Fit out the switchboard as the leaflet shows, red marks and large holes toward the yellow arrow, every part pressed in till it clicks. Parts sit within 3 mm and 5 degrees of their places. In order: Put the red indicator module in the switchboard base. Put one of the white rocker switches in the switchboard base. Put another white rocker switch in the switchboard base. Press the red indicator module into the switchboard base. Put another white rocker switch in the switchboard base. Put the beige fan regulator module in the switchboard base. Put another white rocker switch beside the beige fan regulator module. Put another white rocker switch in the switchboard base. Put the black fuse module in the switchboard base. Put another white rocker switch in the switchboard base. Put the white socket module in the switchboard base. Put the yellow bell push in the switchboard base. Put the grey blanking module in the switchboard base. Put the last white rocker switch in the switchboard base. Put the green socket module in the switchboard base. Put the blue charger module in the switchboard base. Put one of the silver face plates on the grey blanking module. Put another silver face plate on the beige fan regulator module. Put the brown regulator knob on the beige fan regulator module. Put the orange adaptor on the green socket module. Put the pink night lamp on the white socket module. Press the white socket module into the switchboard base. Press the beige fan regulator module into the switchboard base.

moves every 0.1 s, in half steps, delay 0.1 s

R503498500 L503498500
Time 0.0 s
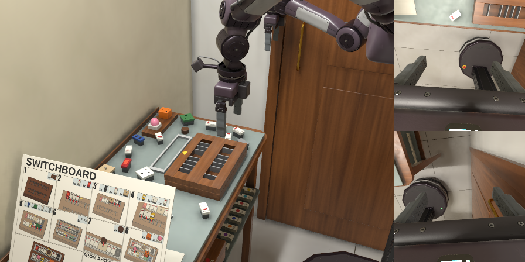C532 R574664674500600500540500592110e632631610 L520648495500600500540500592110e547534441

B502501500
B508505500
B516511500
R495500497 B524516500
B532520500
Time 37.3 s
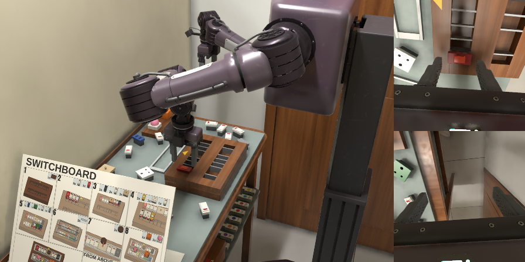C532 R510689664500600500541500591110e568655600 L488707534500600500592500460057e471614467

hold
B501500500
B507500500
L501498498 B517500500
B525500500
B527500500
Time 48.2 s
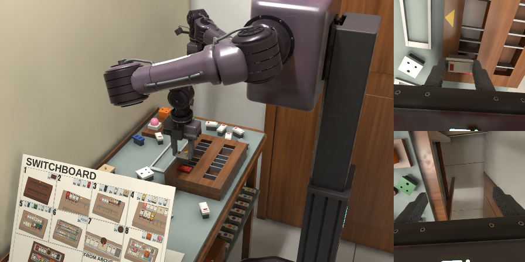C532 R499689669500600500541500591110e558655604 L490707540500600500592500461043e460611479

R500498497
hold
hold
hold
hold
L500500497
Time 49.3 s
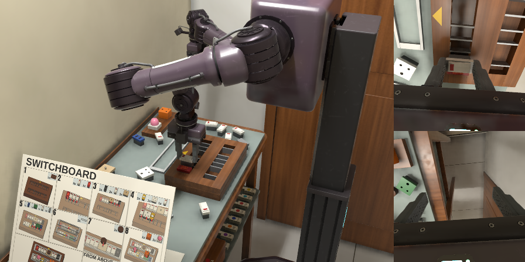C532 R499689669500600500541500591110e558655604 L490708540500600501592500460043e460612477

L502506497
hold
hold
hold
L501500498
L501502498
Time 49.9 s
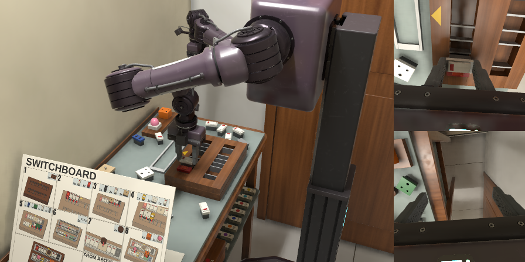C532 R499689669500600500541500591110e558655604 L490709540500600501592500461043e460613477

L501504498
L502506497
L501508498
L500506497
L500502497
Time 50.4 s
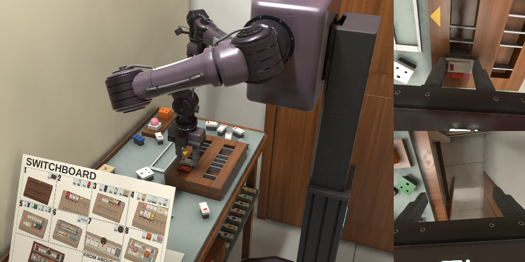C532 R499689669500600500541500591110e558655604 L490711540500600501592500460043e460614478

hold
hold
L500506497497500500500
L500512497
L501514496
L501512496
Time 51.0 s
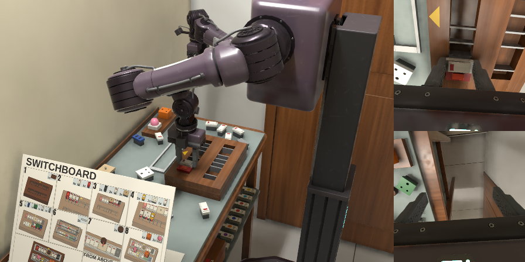C532 R499689669500600500541500591110e558655604 L490713540500600499592499460043e461615478

L501512496
L501514496
L501516496
L501514496e501500506
L501514496
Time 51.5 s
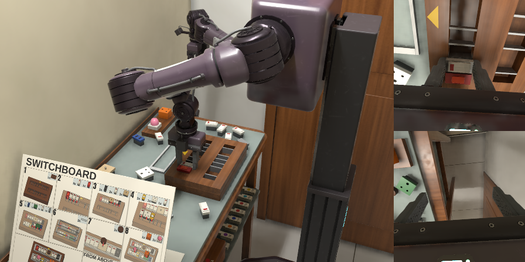C532 R499689669500600500541500591110e557655604 L490715540500600500592500460043e461615479

L501518496
hold
hold
hold
L501512496
L502506494
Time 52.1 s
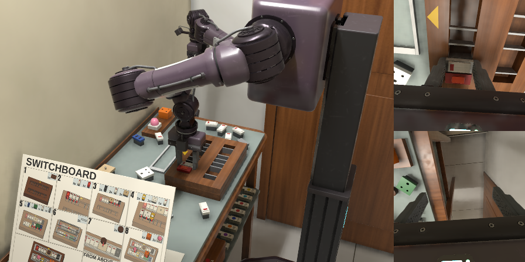C532 R499689669500600500541500591110e557655604 L490715540500600500592500460043e461615479

L501500496
L501494496
hold
hold
hold
hold
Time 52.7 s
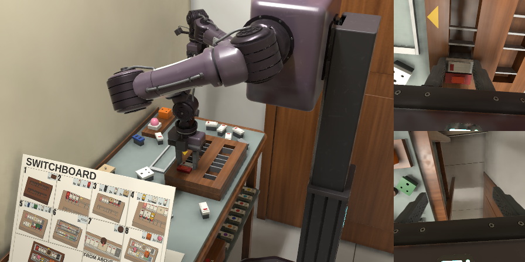C532 R499689669500600500541500591110e558655604 L490715540500600500592499461043e461615479

hold
L502494497499500502515
L501496498499500502512
hold
hold
hold
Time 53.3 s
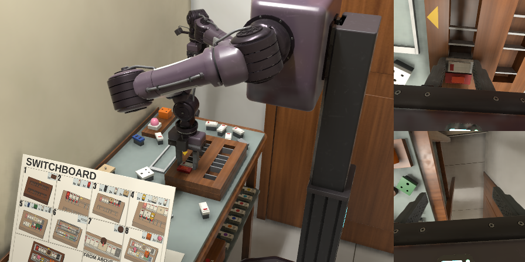C532 R499689669500600500541500591110e558655604 L490715539500600499592500461043e461615479

L500496497
L497496488
L495496477
L490498473
L490500476
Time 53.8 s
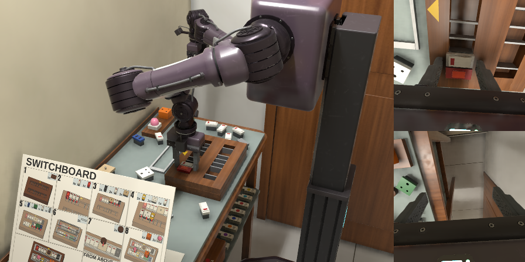C532 R499689669500600500541500591110e558655604 L489714536500600499592500461055e460614476

L493502485
L497500493
hold
hold
L501498498500500500460
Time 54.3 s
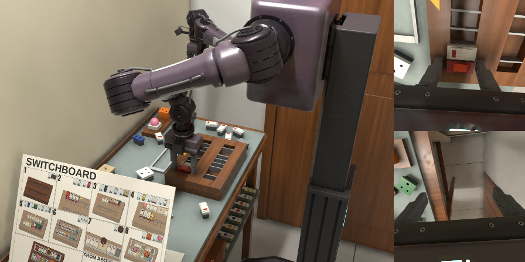C532 R499689669500600500541500591110e558655604 L488714534500600499592500461055e460614474

L501498498500500500460
L501500498500500500460
hold
hold
L500498497502500501460
L500498497502500501490
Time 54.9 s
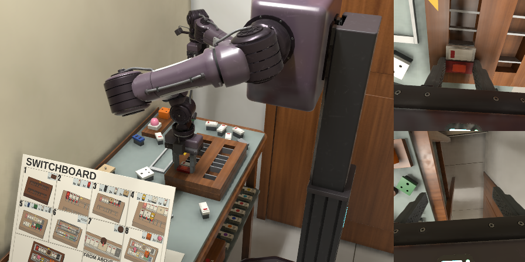C532 R499689669500600500541500591110e558655604 L488714534500600499592500460044e460614474

L500498497502500501490
L500498497502500501490
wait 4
L500502497
L498506496
L498510496
L498514496500500500500
L498518496
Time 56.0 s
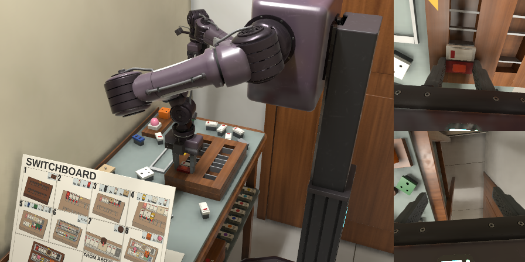C532 R499689669500600500541500591110e557655604 L488714534500600500592500460044e460614473

L498520496
hold
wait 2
L498512496499500502514
L498504496499500502513
hold
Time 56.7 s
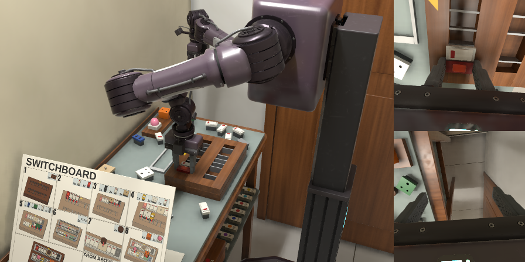C532 R499689669500600500541500591110e557655604 L488714534500600500592500460049e460614473

L501502496
hold
L505498496
L504486498
L501474498
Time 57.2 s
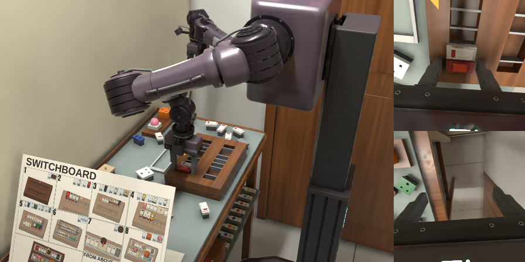C532 R499689669500600500541500591110e558655604 L488714534500600499592500460057e460614473

L500470497
L497472498
L473476500e493478495
L444482502
L426486504
